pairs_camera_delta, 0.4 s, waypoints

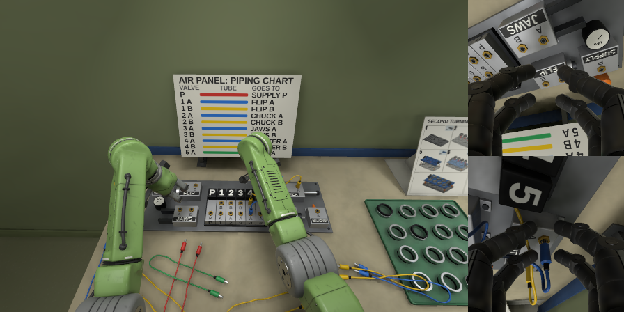R 139 102 834, 32 49 81, -35 -74 58, 17, tips 19 -16 147, 18 16 147, -18 17 146, -18 -18 147. L -189 111 719, 15 43 89, -91 -30 30, 22, tips 18 19 147, 18 -19 146, -18 -19 146, -18 19 146. Base. Head 0 46. Camera 742, 0 -70 -72

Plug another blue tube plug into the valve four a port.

R: position x=+1 y=-2 z=-2 rotation rx=-5.9 ry=-1.8 rz=+4.1 grip=-1 thumb thumb_x=+0 thumb_y=+1 thumb_z=+0 index index_x=+0 index_y=+0 index_z=+0 middle middle_x=+0 middle_y=+0 middle_z=+0 ring ring_x=+0 ring_y=+1 ring_z=+0 | L: position x=+0 y=+0 z=+1 grip=-1 thumb thumb_x=+0 thumb_y=+0 thumb_z=+0 index index_x=+0 index_y=-1 index_z=+0 middle middle_x=+0 middle_y=+0 middle_z=+0 ring ring_x=+0 ring_y=+0 ring_z=+0 | base forward=+0 left=+0 turn_left=+0.0 | head pan=+0.0 tilt=+0.5
